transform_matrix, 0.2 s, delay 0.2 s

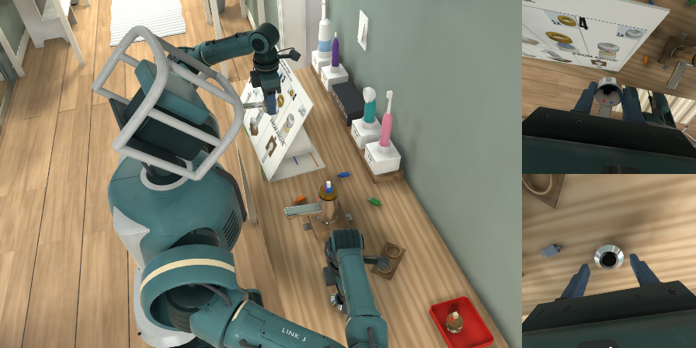R 361 -111 45, 0 0 -100, 5 -100 0, 72. L 288 388 263, -1 0 -100, 6 -100 0, 44. Base. Camera 163 -657 1062, 5 70 -71, 98 -16 -9
right matrix: 0.999 0.052 -0.005 0.361 0.052 -0.999 -0.001 -0.111 -0.005 0.001 -1.000 0.045; gripper: 0.072
left matrix: 0.998 0.057 -0.006 0.288 0.057 -0.998 0.003 0.388 -0.006 -0.003 -1.000 0.263; gripper: 0.044
base: 0.000 0.000 0.000

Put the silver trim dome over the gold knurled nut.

right matrix: 0.999 0.051 -0.004 0.361 0.051 -0.999 0.000 -0.111 -0.004 0.000 -1.000 0.042; gripper: 0.068
left matrix: 0.998 0.057 -0.006 0.288 0.057 -0.998 0.003 0.388 -0.006 -0.003 -1.000 0.264; gripper: 0.034
